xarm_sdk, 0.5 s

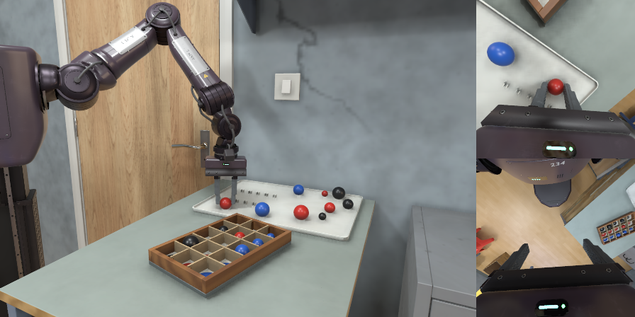R 307 16 470, 0 0 -100, 0 100 0, 110. L 207 576 32, -1 0 -100, -40 -92 1, 32. Base. Camera 1013 221 336, -88 43 -21, 44 90 1
right.set_servo_cartesian([307.1, 16.4, 469.8, -180.0, -0.2, -180.0])
right.set_gripper_position(850)
left.set_servo_cartesian([207.3, 575.8, 31.7, 179.7, 0.2, -23.3])
left.set_gripper_position(249)
base.move(0.0, 0.0, 0.0)

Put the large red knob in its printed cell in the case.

right.set_servo_cartesian([307.1, 16.4, 469.9, -180.0, -0.1, -180.0])
left.set_servo_cartesian([222.0, 567.4, 74.8, 179.7, 0.1, -23.4])
left.set_gripper_position(0)
base.move(0.0, -0.1, 0.0)
